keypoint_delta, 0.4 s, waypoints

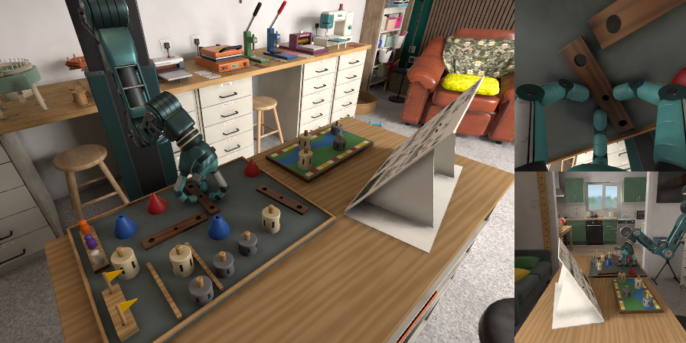R -148 460 572, 0 100 -1, -93 0 36, 35, tips 0 -25 136, 24 14 136, -22 13 136. Base. Camera 470, -1 56 83, 100 2 0

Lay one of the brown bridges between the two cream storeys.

R499471512509493488535503464t500502499i494497498m504497498
